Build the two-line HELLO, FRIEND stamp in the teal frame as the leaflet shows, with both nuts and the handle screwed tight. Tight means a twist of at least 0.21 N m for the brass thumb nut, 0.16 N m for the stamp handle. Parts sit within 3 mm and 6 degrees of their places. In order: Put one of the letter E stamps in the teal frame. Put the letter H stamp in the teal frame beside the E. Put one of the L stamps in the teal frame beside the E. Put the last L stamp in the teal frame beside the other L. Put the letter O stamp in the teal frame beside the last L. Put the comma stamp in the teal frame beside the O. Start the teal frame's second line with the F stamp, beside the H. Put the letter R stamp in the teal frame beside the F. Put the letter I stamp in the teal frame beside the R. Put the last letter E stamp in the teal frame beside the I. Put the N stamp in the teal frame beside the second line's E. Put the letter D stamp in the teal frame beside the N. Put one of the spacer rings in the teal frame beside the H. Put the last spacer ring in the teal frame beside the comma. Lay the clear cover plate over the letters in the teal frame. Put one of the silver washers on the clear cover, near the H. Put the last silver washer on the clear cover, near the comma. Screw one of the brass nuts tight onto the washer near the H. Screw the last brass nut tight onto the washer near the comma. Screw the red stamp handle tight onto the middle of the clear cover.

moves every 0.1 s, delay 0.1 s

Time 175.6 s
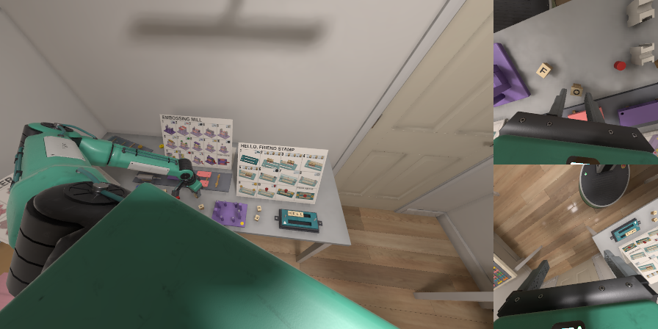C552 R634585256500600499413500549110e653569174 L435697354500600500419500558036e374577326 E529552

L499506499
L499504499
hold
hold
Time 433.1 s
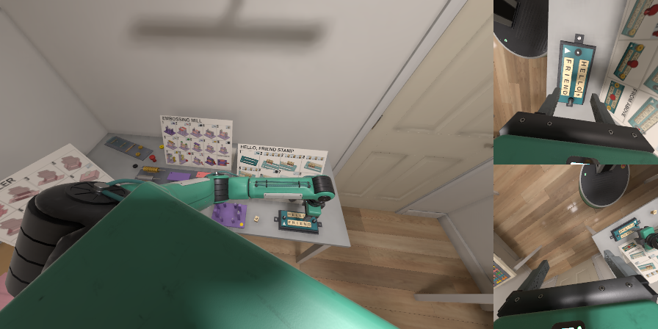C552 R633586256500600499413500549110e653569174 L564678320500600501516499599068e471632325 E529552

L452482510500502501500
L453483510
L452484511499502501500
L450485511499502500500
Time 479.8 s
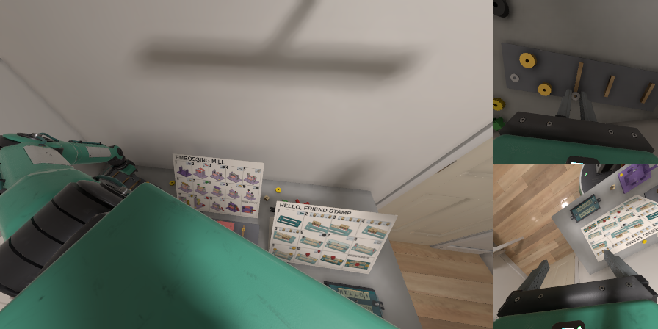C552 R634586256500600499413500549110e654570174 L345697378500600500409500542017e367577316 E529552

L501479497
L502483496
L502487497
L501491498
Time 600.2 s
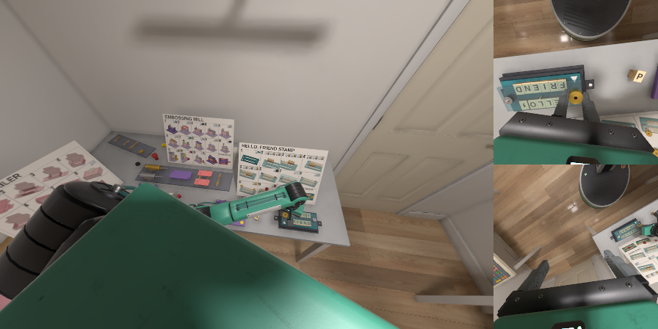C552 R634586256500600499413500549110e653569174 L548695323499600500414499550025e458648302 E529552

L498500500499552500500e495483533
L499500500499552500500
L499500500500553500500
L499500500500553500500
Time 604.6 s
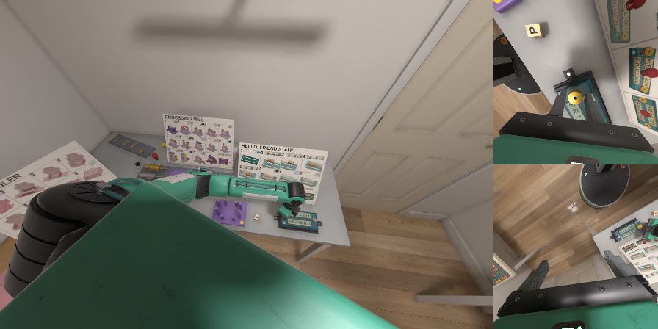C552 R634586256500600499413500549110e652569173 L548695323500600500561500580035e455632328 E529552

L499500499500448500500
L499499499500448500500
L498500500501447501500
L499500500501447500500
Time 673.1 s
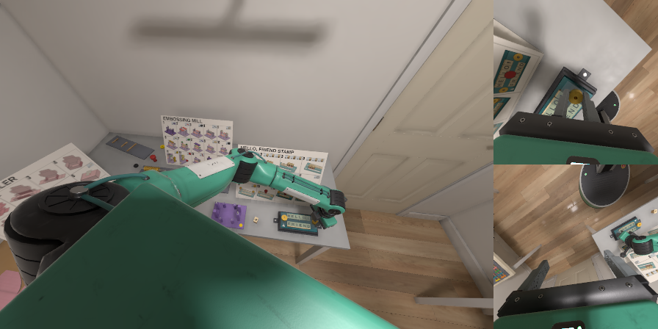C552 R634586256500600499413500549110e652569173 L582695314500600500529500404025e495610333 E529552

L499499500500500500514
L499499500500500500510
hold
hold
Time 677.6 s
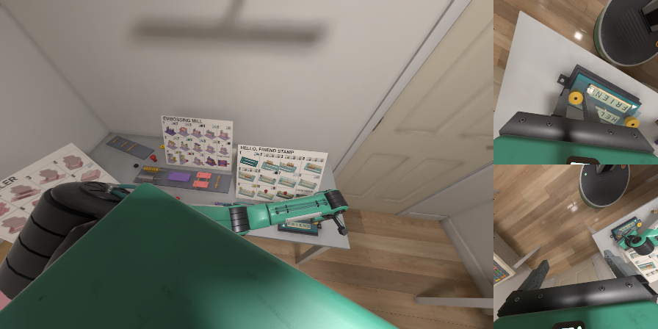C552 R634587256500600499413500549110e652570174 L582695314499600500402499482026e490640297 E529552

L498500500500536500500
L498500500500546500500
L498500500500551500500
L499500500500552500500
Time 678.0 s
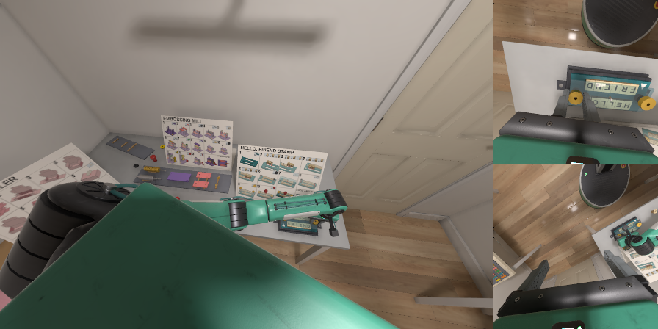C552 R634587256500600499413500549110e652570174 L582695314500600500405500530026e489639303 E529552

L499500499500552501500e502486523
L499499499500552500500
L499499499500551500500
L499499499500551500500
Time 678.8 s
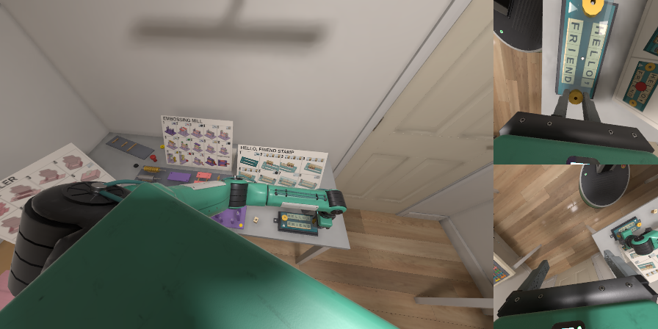C552 R634586256500600499413500549110e652569173 L582695314500600501526500597025e489628319 E529552

L498498499500552500500e506483515
L498498500500552500500
L499498500500552500500
L499498500500551500500
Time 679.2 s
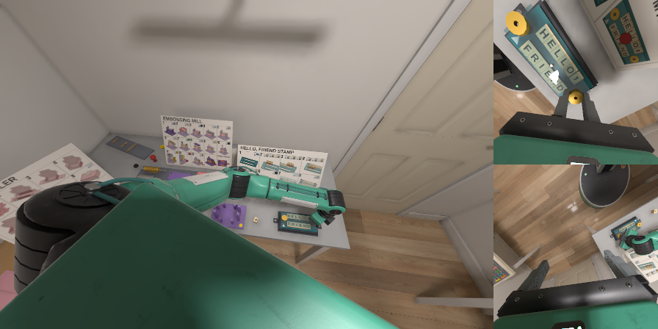C552 R634587256500600499413500549110e652569173 L582695314500600500586500552025e490622325 E529552

L498498499500551500500
L498498499500552500500
L498498499500552500500
L499498499500552500500
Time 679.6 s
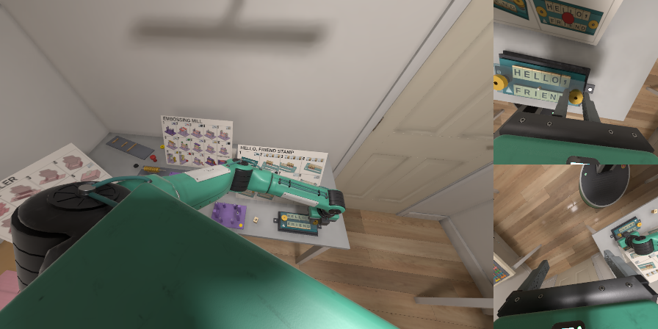C552 R634587256500600499413500549110e652569173 L581695314500600500598500479025e492617329 E529552

L499498499500552500500
L498498499500550500500
L498498499500541500500
L498498499500530500500e506491504
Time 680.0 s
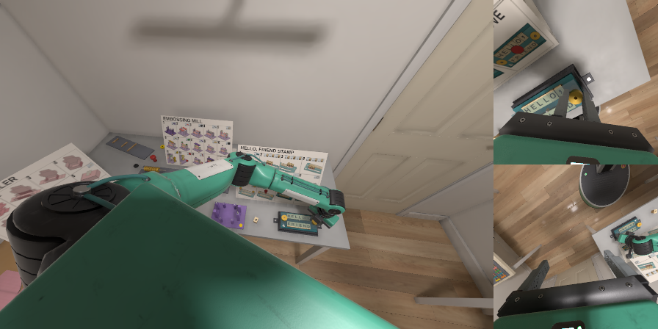C552 R634587256500600499413500549110e652569173 L581695314500600500557500418025e494612332 E529552

L498498499500516500500
L498498499500506500500
hold
hold
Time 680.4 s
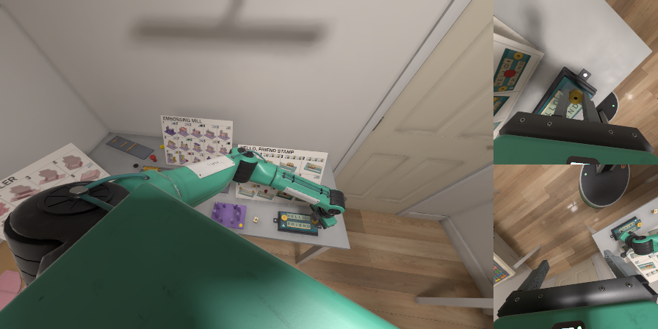C552 R633586256500600499413500549110e652569173 L581695314500600500531500405025e495609333 E529552

L498498499500499500514
L498498499500499500510
hold
hold
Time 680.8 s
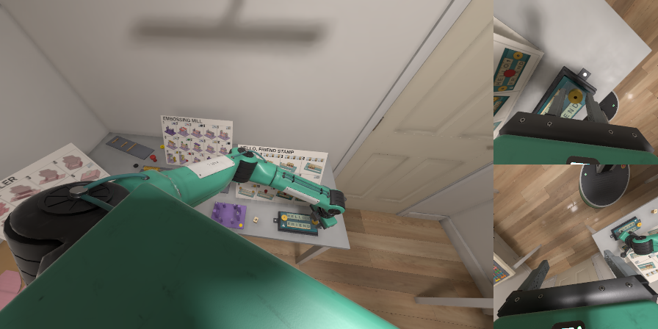C552 R633586256500600499413500549110e652569173 L581695314500600500531500405035e495609333 E529552

L500500500500498500500
L500500500500489500500
L499499500500478500500
L499499500500464500500
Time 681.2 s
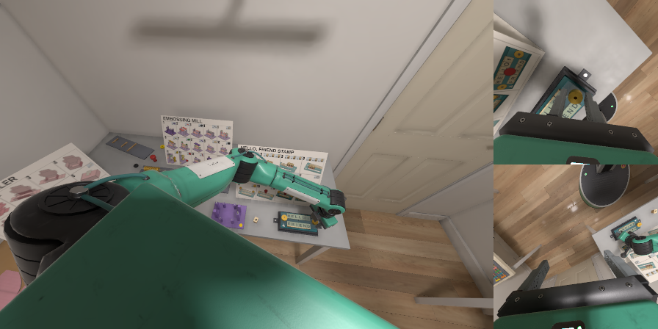C552 R634586256500600499413500549110e652569173 L582695314500600500537500407035e495610333 E529552

L499499500501454500500
L499499500501449500500
L499499499500448500500
L499499500500448500500e497510492
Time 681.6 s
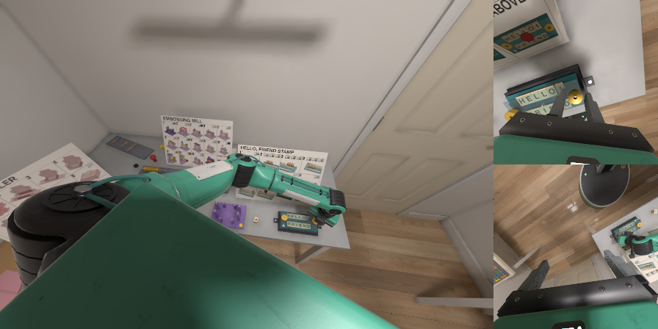C552 R634586256500600499413500549110e652569173 L582695314500600500589500455035e493616330 E529552

L498499500501448500500e498510492
L498499500501448500500e497512491
L498499499500448500500e497513489
L499500499500448500500
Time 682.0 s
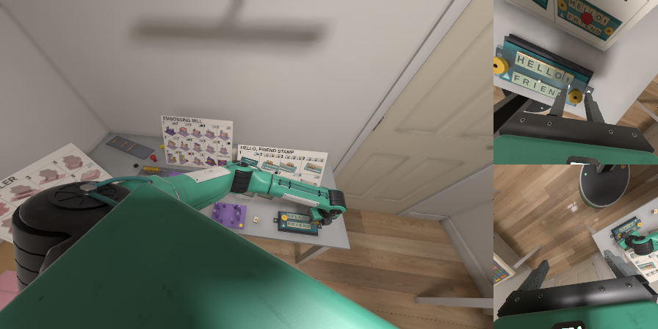C552 R634586256500600499413500549110e652569173 L582695314500600500598500520035e492619327 E529552

L499500499500448500500
L499499499501448500500
L499498500501448500500
L499498500500448500500
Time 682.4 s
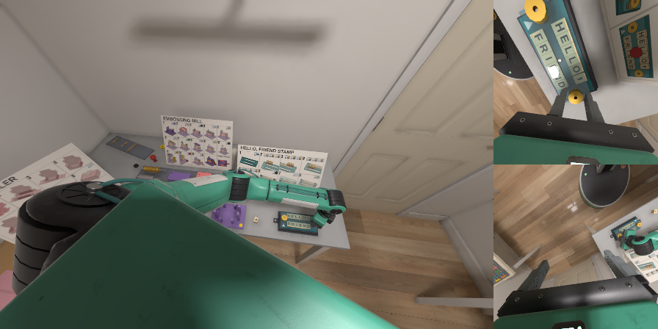C552 R634587256500600499413500549110e652569173 L582695314499600500557500582035e490626322 E529552

L499499500500448500500
L499499499501448500500e500511485
L499499499501448500500e501510485
L499499499500448500500e501511483
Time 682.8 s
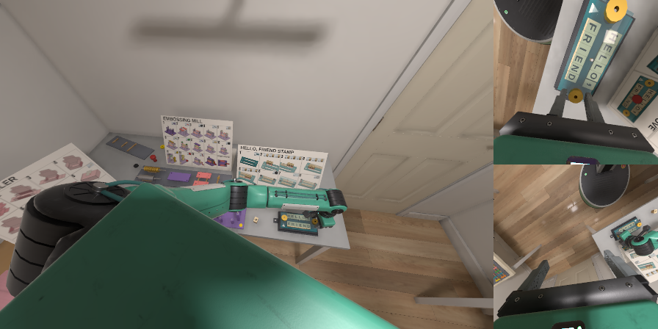C552 R634587256500600499413500549110e652569174 L582695314499600500484500599035e489631315 E529552

L499500499500448500500e501511481
L498500500501448500500
L498499500501448500500
L498499499500448500500
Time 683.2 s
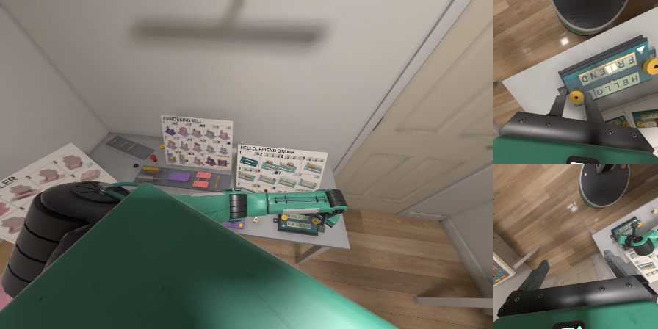C552 R634586256500600499413500549110e652569174 L582695314499600500420499560035e489636308 E529552

L498500500500450500500
L498500500501459500500
L498499500501470500500
L499499500501484500500
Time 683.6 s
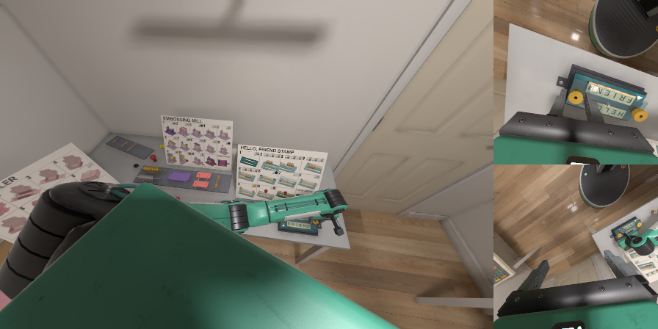C552 R634586256500600499413500549110e652570174 L582695315499600499400499493035e490640299 E529552

hold
L499499500
hold
L499499500500500499500
hold
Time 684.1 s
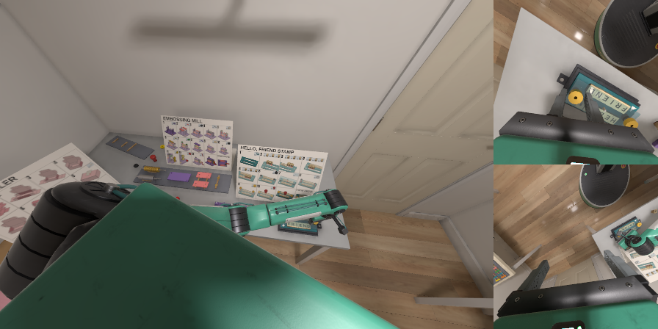C552 R634586256500600499413500549110e652570174 L582695315499600500402499479035e490641297 E529552

hold
L499498499
L499498499500500500465
hold
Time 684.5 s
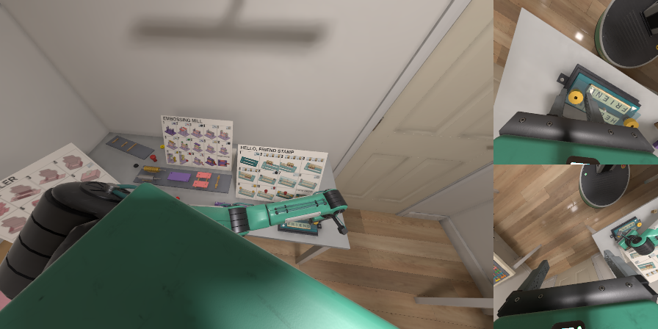C552 R634586256500600499413500549110e652570174 L582695315500600500402500479035e490641297 E529552

hold
hold
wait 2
L499499499500511500500e501495509
L499499499500524500500
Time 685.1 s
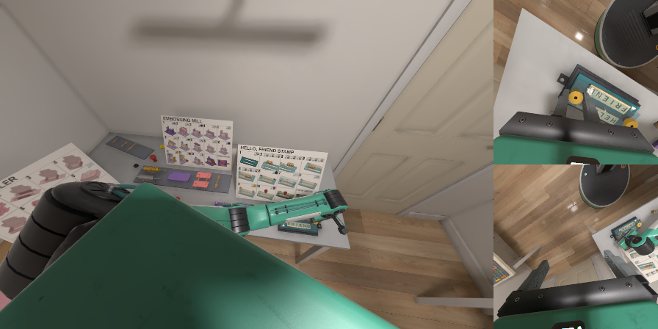C552 R634586256500600499413500549110e652570174 L582695315500600500402500479026e490641297 E529552

L499499499500537500500
L499499499500546500500
L499499499500551500500
L499499499500553500500
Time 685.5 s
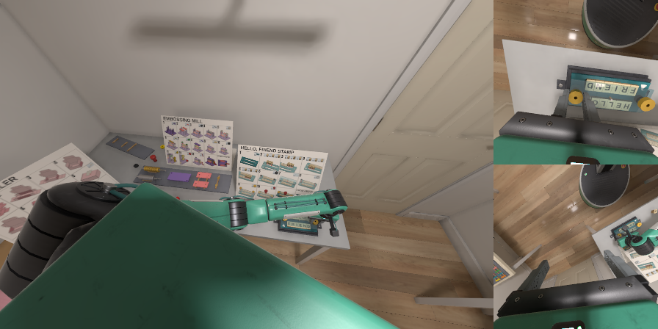C552 R634587256500600499413500549110e652569173 L582695314500600500404500528026e489638303 E529552

L499499499500553500500e502486523
L500499499500553500500
L500499499500552500500
L499499499500552500500
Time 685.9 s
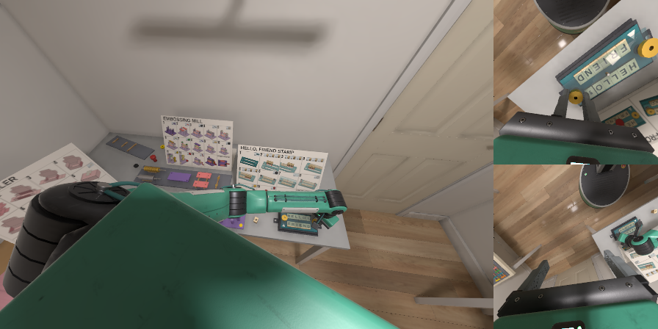C552 R634587256500600499413500549110e652569173 L582695314500600500452500587025e489633312 E529552

L499499500500552500500
L499499500500553500500
L499499500500553500500
L498499500500553500500
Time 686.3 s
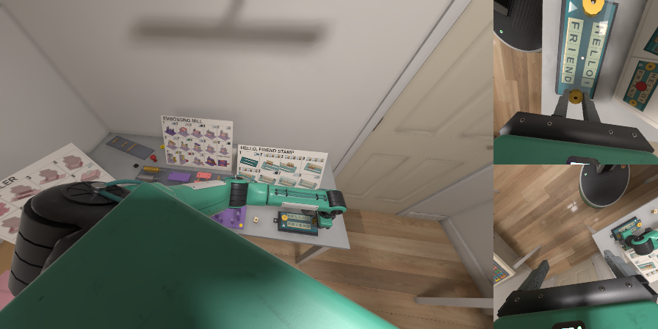C552 R634587256500600499413500549110e652569173 L582695314500600500526500597025e490628319 E529552

L498499500500552500500
L498499500500552500500e506484514
L498499499500553500500
L498499499500553500500
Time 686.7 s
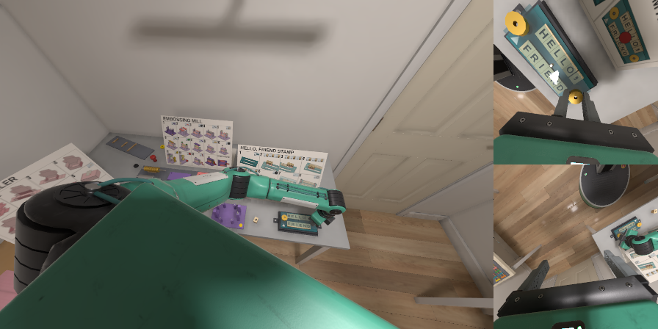C552 R634587256500600499413500549110e652569173 L582695314500600500586500551025e491622325 E529552

L499498499500552500500
L499498499500552500500
L499498499500553500500
L499498499500553500500
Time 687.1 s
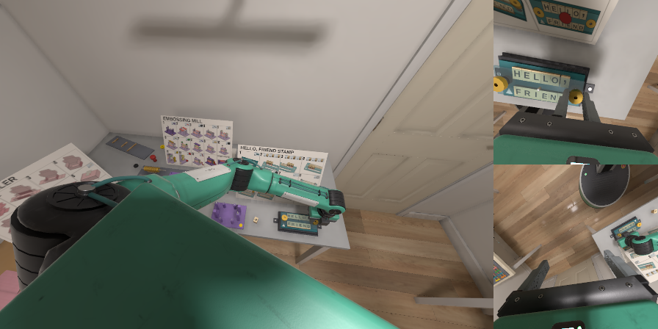C552 R634587256500600499413500549110e652569173 L582695314500600500597500476025e493616329 E529552

L499498499500552500500
L499498499500551500500
L499498499500542500500e507488505
L499498499500530500500e506490503
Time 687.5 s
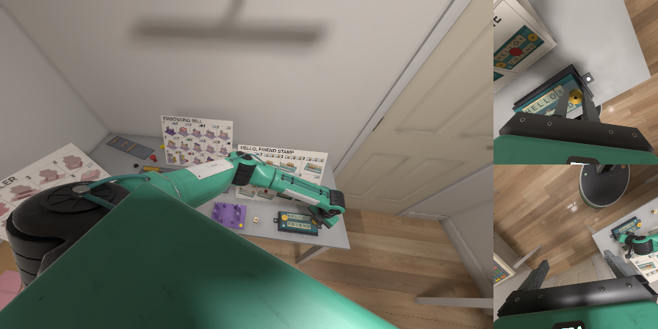C552 R634587256500600499413500549110e652569173 L582695314500600500554500416025e495612332 E529552

L499498499500516500500
L499498499500506500500
hold
hold
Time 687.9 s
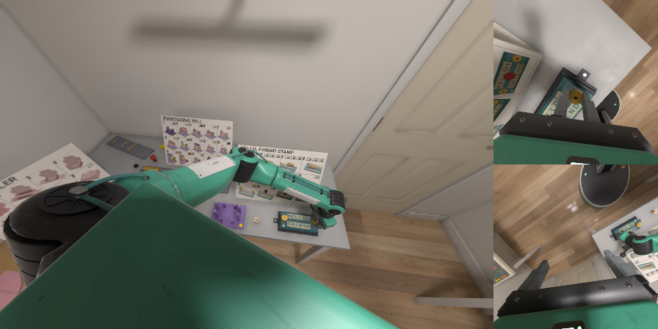C552 R634587256500600499413500549110e652569173 L582696314500600500527500404025e496609333 E529552

L499498499500500500514
L499498499500500500510
hold
hold
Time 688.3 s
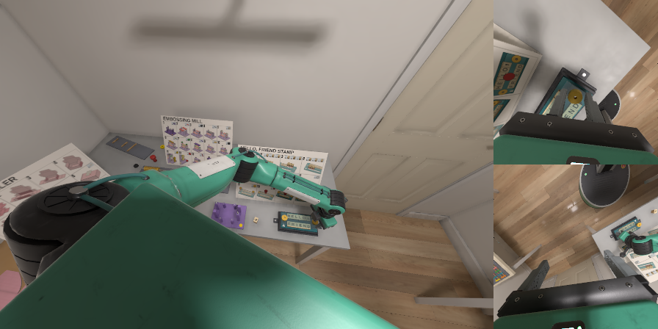C552 R634587256500600499413500549110e652569173 L582695314500600500527500404035e496609333 E529552

L498500501500498500500
L498500501500489500500
L498499500500478500500
L498499499500464500500
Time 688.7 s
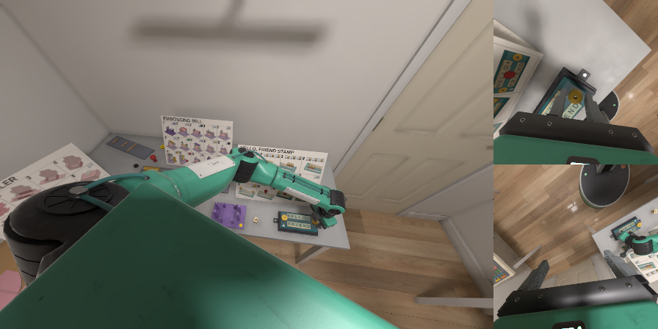C552 R634587256500600499413500549110e652569173 L582695314500600500533500406035e496610333 E529552

L498499499500454500500
L498499500501449500500
L498499500501448500500
L499499500500448500500e498511493
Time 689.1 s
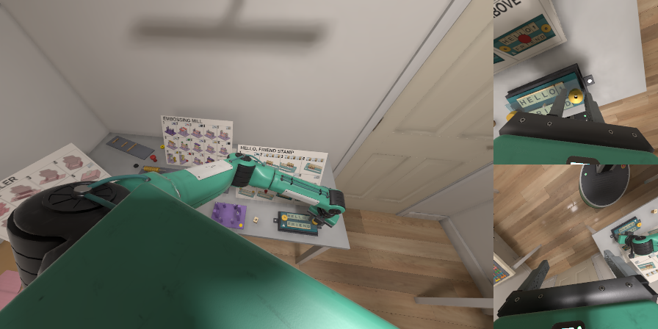C552 R634587256500600499413500549110e652569173 L582695314500600500582500443035e494614331 E529552

L499499499500448500500e498510492
L499499500500448500500e498511490
L499500499500448500500e498513489
L499500499501448500500e499513488
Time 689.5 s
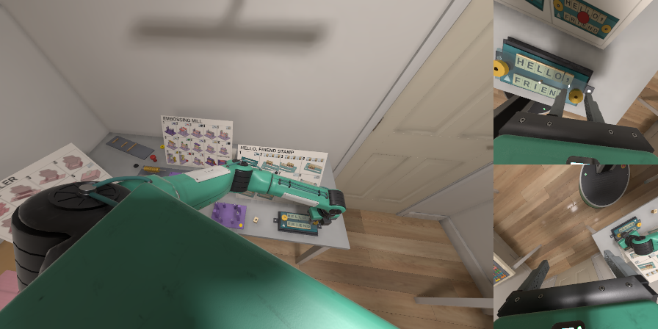C552 R634587256500600499413500549110e652569173 L582695314500600500599500516035e492619328 E529552

L500499499501448500500
L499499500500448500500
L498499500500448500500
L499499499500448500500
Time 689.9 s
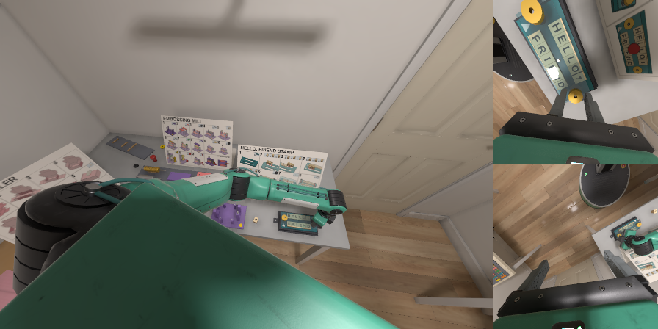C552 R634587256500600499413500549110e652569173 L582695314500600500560500580035e490625323 E529552

L499499499500448500500
L499500500501448500500
L498500500501448500500e500511485
L498499499500448500500e500510485
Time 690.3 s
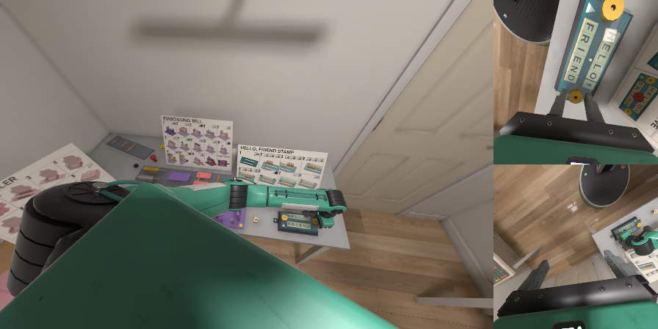C552 R634587256500600499413500549110e652569173 L582695314499600500488500599035e489631316 E529552

L498499500500448500500
L499499499501448500500
L499500499501448500500
L499499499500448500500
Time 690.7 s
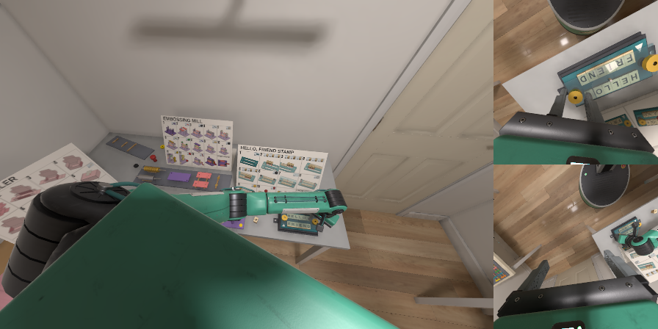C552 R634587256500600499413500549110e652569173 L582695314499600500422499563035e489636308 E529552

L498499500500450500500e504508481
L499499500501458500500e503506485
L499499500501470500500e504503488
L498499499500484500500
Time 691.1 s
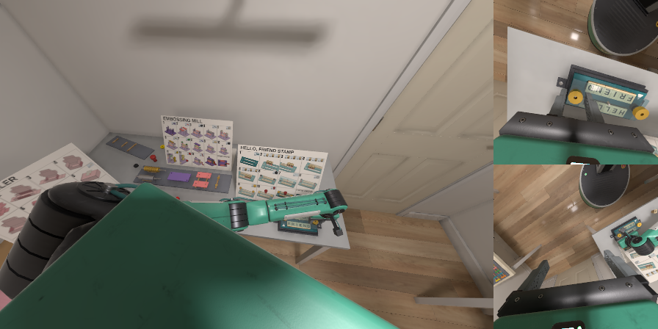C552 R634586256500600499413500549110e652570174 L582695315499600499400499497035e490639300 E529552

L499499499
hold
hold
hold
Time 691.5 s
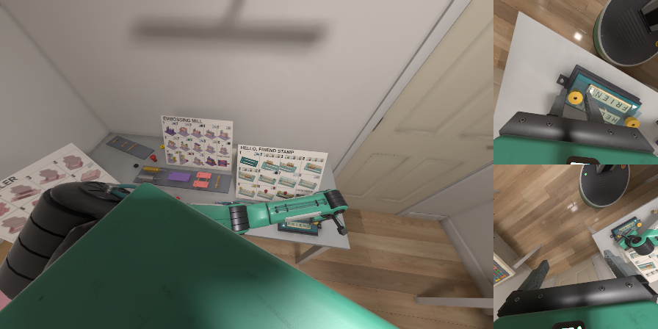C552 R634587256500600499413500549110e652569174 L582696314499600499401499483035e490640298 E529552

hold
L499499500500500500465
hold
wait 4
L499499499500510499500
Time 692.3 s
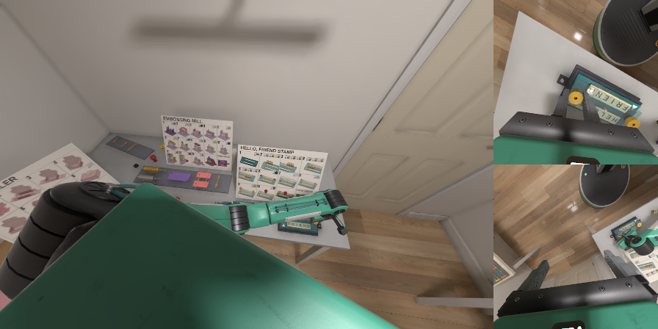C552 R634587256500600499413500549110e652570174 L582696314499600499401499483026e490640298 E529552

L499499499500523499500
L499499499500536500500
L499498499500545500500
L499498499500550500500e500488523
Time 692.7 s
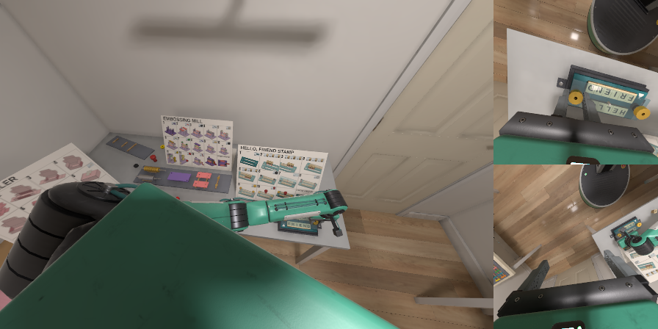C552 R634587256500600499413500549110e652569174 L582696314499600500401499513026e490639302 E529552

L499498499500552500500e501487523
L500499499500552500500e502487521
L500499499500551500500e503487519
L500498499500551500500
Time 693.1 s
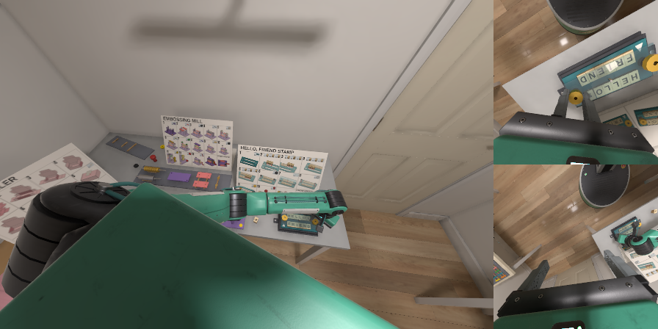C552 R634587256500600499413500549110e652569173 L582696314499600500437499577025e489634311 E529552

L500498499500551500500
L500498499499551500500
L500498499499550500500
L500498499500541500500
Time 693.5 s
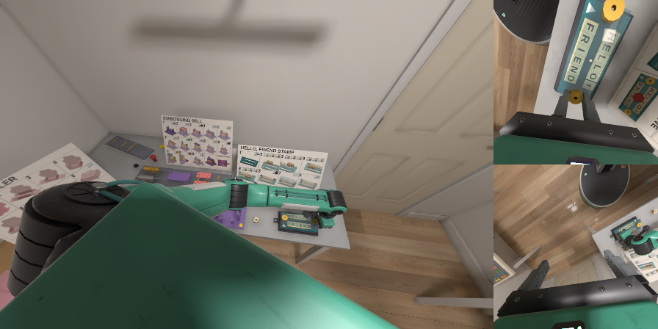C552 R634586256500600499413500549110e652569173 L582695314499600500506500600025e490629318 E529552

L500498499500530499500
L500498499500516500500
hold
hold
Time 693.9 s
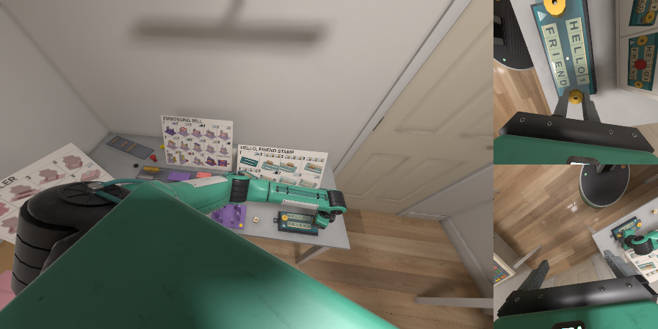C552 R634586256500600499413500549110e652569173 L582695314499600501550500587025e490626321 E529552

L500498499499508499500
L500498498499518499500
L500498498500529500500
L500498498500537500500e506487509
